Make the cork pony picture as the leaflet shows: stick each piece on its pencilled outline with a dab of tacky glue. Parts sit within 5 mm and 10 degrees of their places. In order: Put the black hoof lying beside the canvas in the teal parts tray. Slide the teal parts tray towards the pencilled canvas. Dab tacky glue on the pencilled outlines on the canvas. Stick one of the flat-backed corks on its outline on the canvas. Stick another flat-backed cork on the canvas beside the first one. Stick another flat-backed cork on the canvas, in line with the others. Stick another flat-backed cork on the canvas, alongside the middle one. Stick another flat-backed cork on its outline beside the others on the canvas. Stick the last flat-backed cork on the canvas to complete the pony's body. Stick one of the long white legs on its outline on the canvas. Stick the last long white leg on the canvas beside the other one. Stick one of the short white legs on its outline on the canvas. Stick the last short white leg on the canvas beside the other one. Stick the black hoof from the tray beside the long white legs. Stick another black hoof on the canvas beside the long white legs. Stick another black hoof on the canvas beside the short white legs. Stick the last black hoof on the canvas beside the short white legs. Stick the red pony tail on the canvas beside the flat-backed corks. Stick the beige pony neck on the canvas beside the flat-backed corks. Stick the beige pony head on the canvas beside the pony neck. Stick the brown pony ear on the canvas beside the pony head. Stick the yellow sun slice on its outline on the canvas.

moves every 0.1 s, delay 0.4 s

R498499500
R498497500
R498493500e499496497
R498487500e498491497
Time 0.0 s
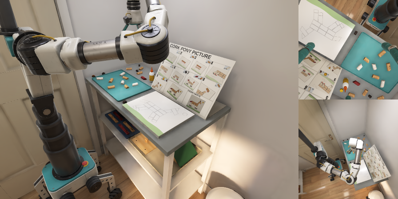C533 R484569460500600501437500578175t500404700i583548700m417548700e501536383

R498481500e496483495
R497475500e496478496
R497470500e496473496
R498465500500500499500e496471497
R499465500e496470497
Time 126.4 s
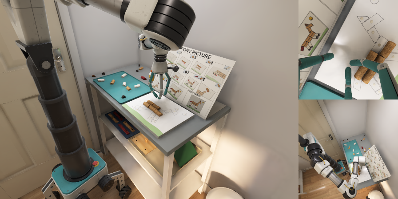C533 R514621443499600500421500439032t500454699i509505699m491505699e509518357

R460483573504521498500
R457483576505524499500
R456483577505526499500
R458485578506526499500
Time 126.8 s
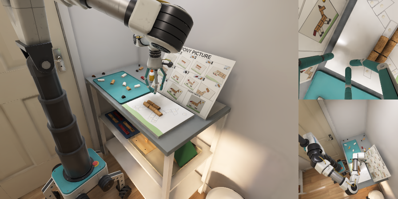C533 R507619455500600501418500443032t500454699i509505699m491505699e511523366

R460487579506526499500
R465491581506526500500
R471495583506527500500
R478501585507527500500
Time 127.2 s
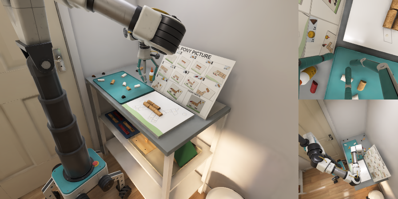C533 R495614479502600506407504464032t500454699i509505699m491505699e510531386

R485507585507527500500
R491512585508526501500
R496515584508526501500
R499517583508524501500
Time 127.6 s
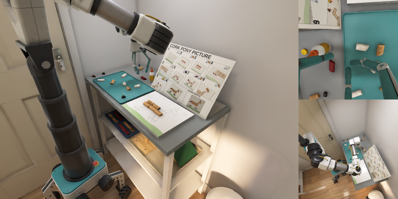C533 R483611508505599511400505497032t500454699i509505699m491505699e501540415

R500518579507522501500
R501517573506517501500
R500515565504512500500
R501514553503507500500
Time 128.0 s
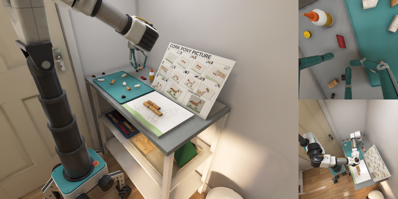C533 R480615535507598516403503526032t500454699i509505699m491506699e488543436

R500515541
R501514525502502499500
R500512512
R500508504
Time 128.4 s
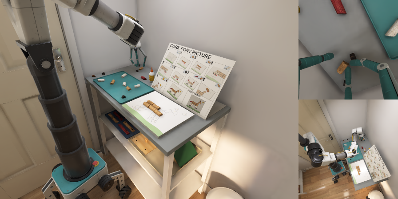C533 R481620556509598519409500542032t500454699i509505699m491506699e476540451

hold
hold
hold
hold
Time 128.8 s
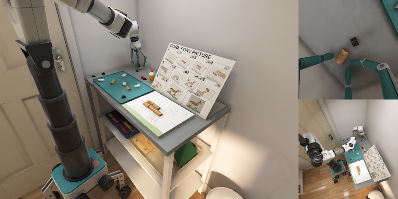C533 R481625567509598520411499546032t500454699i509505699m491506699e464536463

R499506498t500503500i498499500m502499500
R500513498500499500500t500505500i496497500m504498500
R499516498t500505500m504498500
R498512499t500505500i496497500m504498500
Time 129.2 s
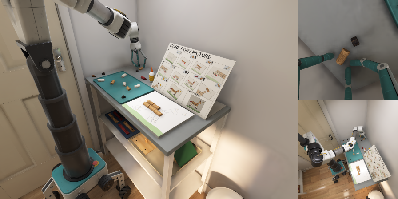C533 R481626567510597521411499546032t500454699i509505699m491506699e463537463

R498507499t500505500i496498500m504498500
Rt500505500m504498500
Rt500505500
Rt500505500
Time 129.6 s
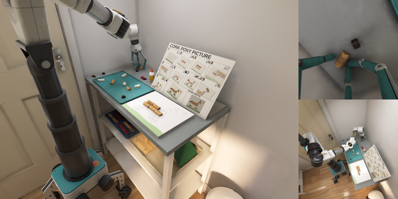C533 R481630567510597521411499545023t500459699i506503700m494504699e462537464

Rt500505500
Rt500505500
Rt500505500
Rt500501500m505498498
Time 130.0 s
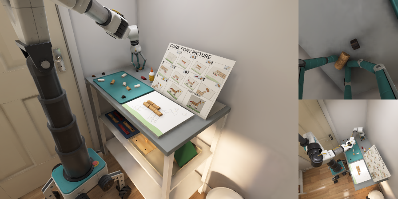C533 R481631567510597521410499545017t500466699i504501699m494502701e460537464

Rt500505499i493497498m510495496
Rt500509498i488494495m515492494
Rt500511497i486492493m517491492
hold
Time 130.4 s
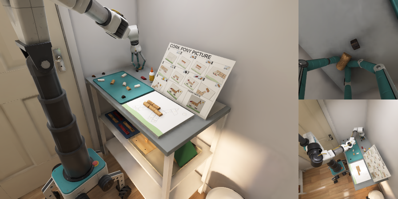C533 R481631567510597521411499545012t500472699i503501699m495501700e460537464

R499498499t500508498i488494495m515493494
R499493498t500506499i490495497m513494495
R499486492t500505499i492496497m511495496
R498478480t500502500i494497498m508497497e538508472
R498474462500498500500
R498473444500495500500
R498476428499492500500t500504499
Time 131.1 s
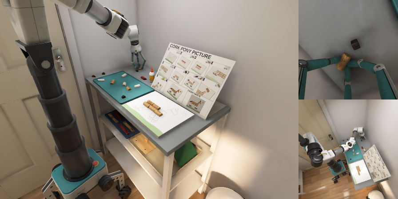C533 R481630567510597521411499545012t500472699i504501699m495502700e462538463

R497478417498487500500
R496481410498483501500t500503499
R497482407497479501500
R500484406497477501500i494498498
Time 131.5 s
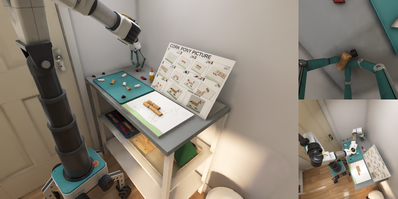C533 R481623555510597521409500542013t500471699i504501700m495502700e475541452

R504486407497476501500m507497497
R510491407498475501500
R518494409498475501500
R525498410498475501500
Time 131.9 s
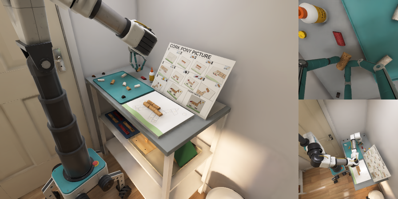C533 R481617528506597522403500526013t500471699i504501700m495502700e492546426

R532500411499475501500
R535502412499475501500
R536504411500475501500
R536504412500476501500
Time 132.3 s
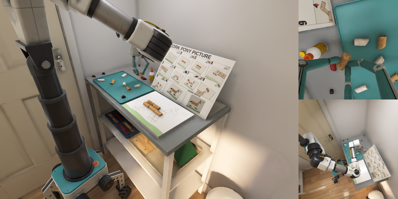C533 R484615499500598521400500499013t500471699i504501700m495502700e504542399

R535504413501476501500
R535504414501477501500
R535503415502478501500
R534503418501481501500
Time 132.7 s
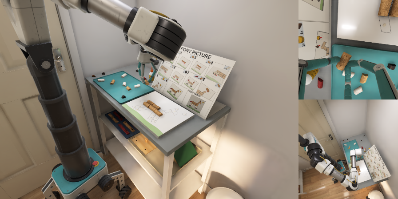C533 R497616467493598520405499469013t500471699i504501700m495502700e509527364

R532501425501485500500
R527502436500490500500
R522504447500494500500
R516506461
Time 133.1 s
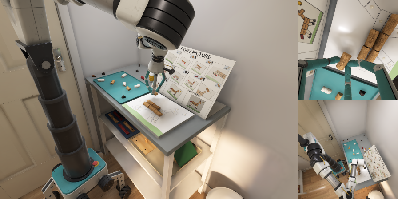C533 R507618444488597519414499449013t500471699i504501700m495502700e506515348

R510508475
R504508487
hold
R499502499
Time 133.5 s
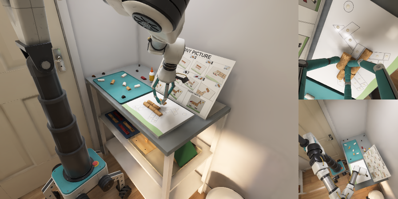C533 R516619422485597518420499440013t500471699i504501700m495502700e501501334

hold
hold
R498507500500501500500
R498514501t500505499i491496497m510495496
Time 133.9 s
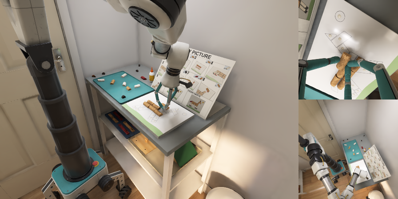C533 R518621419485597518420499439013t500471699i504501700m495502700e501501333

R498516500500502500500t500506499i490495496m511495495
R498513500
R498507499t500506499
R498503500
hold
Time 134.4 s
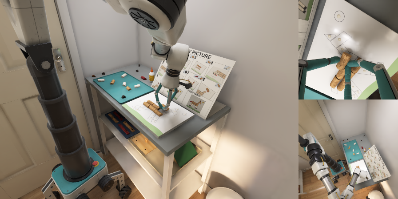C533 R518623419485597518420499440012t500471699i504501700m495501700e501502333

hold
Rt500493501i502503499m498503499
Rt500492501
Rt500492501i503503500m498503499
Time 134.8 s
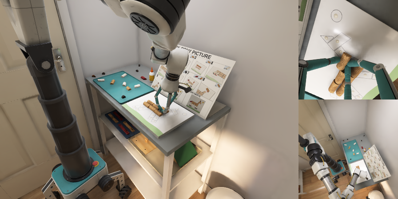C533 R517627419485597518419499441012t500472699i504501700m496501700e501504334

Rt500493501i504503501m497502501
Rt500493500i505503501
Ri506503502
Rt500496499i506504502m499500500
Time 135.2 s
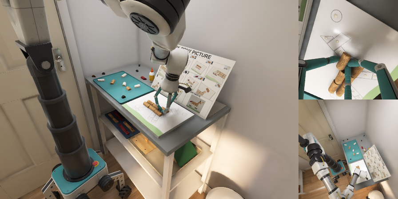C533 R518627419485597518419499441018t500467700i505503699m494503699e501504334

Rt500496499i506503502
Rt500496499i506503502
Ri506502502
Rt500499500i506502502
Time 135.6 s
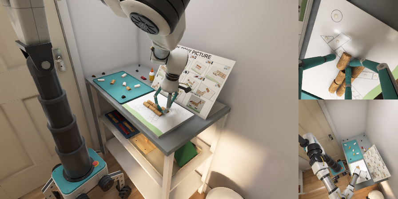C533 R518627419485597518419499441028t500458700i508505699m491505700e501504334

hold
Ri506501502
hold
R499495499i507502502
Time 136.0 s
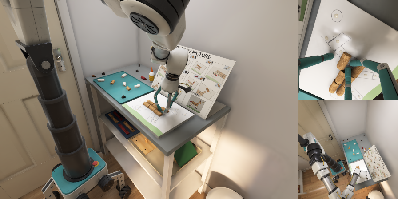C533 R517627419485597518419499441032t500454699i509505699m491505700e501504334

R499486499i508502503
R504481504498499498500i508503503
R511482513493498494500i500501501
R518488520488497491500i495499499
R524495525485497488500i494498498e516526533
R522503522486498489500t500500501i495498498
R514512514491499492500
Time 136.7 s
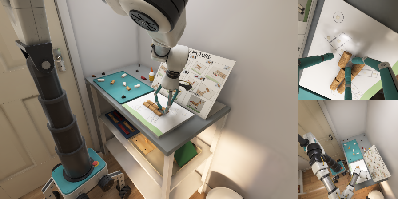C533 R519623419487598516420499440037t500454699i516508702m491505700e501503334

R504515505
R496512498
R492506494
R490502494
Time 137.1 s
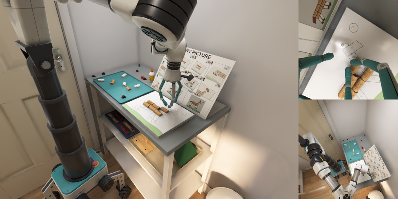C533 R526623425497600503421499438033t500453699i510505700m490505700e505509342

R489500493
R489499493
R490499493
R492499495
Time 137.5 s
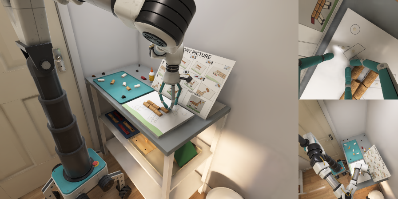C533 R526626425499600501421500438033t500454700i510505700m490505700e506512345

R493499496
hold
R495499498i500501500m500502500
Rm500501500
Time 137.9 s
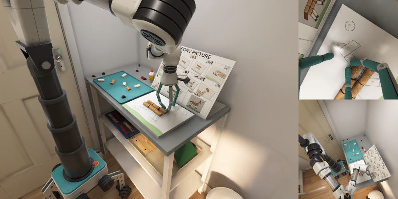C533 R523627423499600501421500438032t500454700i510505700m490505700e505511343

R498497500i500501500
R501495502m500501500
R506490504
R510485505
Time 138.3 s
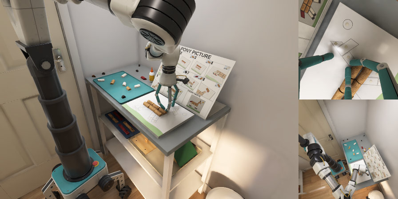C533 R522627422499600501421500438032t500454700i509505700m491505700e505511342

R514484503
R517486500
R515491498
hold
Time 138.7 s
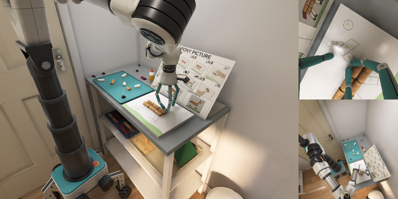C533 R523625423499600501421500438032t500454700i509506700m491506700e505510342

R504497499
hold
hold
hold
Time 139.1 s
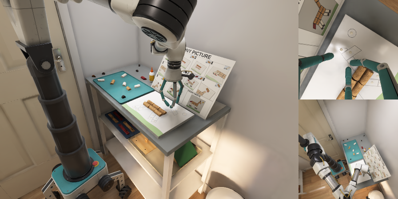C533 R528622423499600501421500438032t500454700i509506700m491506700e505509342

R496498504
R492497510
R485496520500501500500
R478495530500502500500
R469493543500506500500
R461491554500510500500
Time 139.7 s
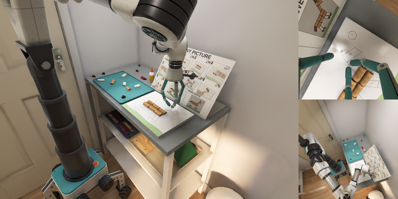C533 R529621423499600501421500438032t500454700i509506700m491506700e505509342

R454489563500515500500
R450489569500520500500e509531551
R448489571500523500500e507532557
R447489572500525500500e504533563
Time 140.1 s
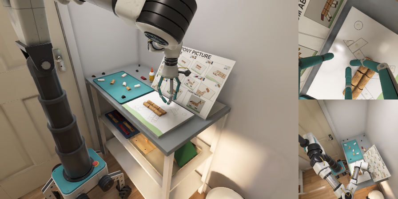C533 R523620430499600501420500440032t500454700i509506700m491506700e507513347

R447491572500526500500e500534567
R448493573500527499500
R448496573500527499500
R448500573500526500500
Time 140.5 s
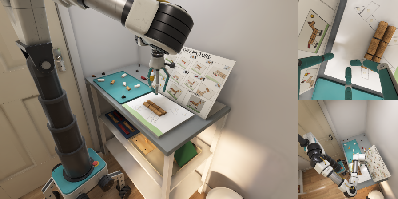C533 R507617454499600501409500459032t500454700i509506700m491506700e510525367

R447502572500526500500
R447505572500526500500
R447506572500526500500
R448508572501526500500
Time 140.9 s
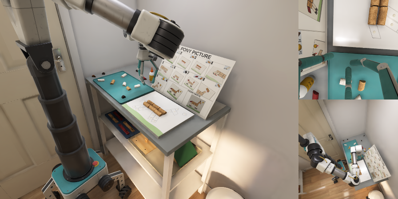C533 R493615474500600501401500484033t500454700i509506700m491506700e509534384

R449508571501524499500
R450508568501522499500
R454507562501517499500
R458507555501512500500
